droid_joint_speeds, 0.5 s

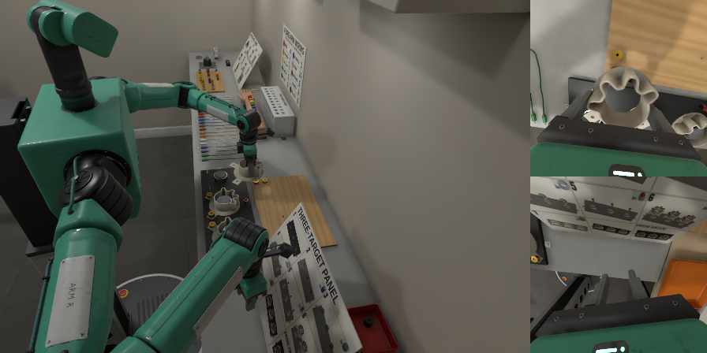R joints 110 97 -113 137 -94 89 -148, 339 -425 198, 0 0 -100, 15 -99 0, 36. L joints 64 42 -74 108 71 -93 54, 541 182 106, 0 0 -100, -16 -99 0, 96. Torso joints 687. Base. Camera 215 -825 900, 29 73 -62, 94 -34 3

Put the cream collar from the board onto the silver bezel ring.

[0.00, 0.00, 0.00, 0.00, 0.00, 0.00, 0.00, 0.67, -0.12, 0.48, -0.01, 0.45, 0.01, 0.12, 0.01, 0.21, 0.000, 0.000, 0.000, 0.000]
